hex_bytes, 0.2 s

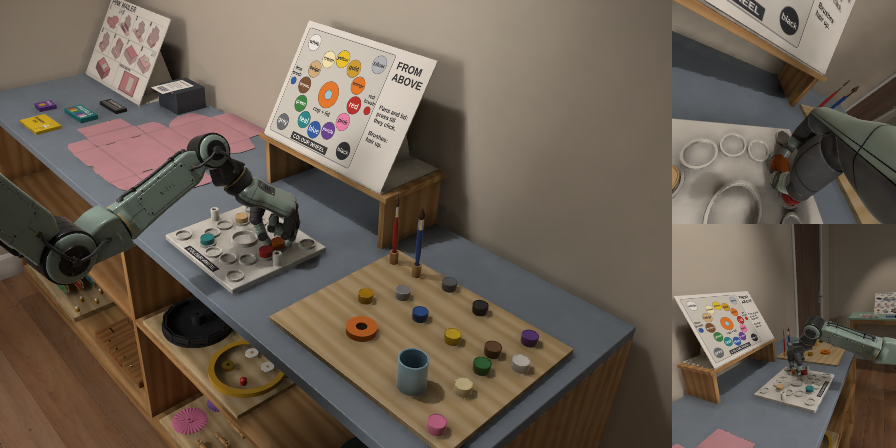R -115 796 1260, 4 100 1, 100 -4 6, 13, tips 19 34 148, 21 78 150, 9 54 76, -13 52 67. Base. Camera 831, 1 51 86, 100 -2 0

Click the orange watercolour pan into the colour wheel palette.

8037FE7E2800800800FFF7F078F8297E7876831800800800800800800800800800
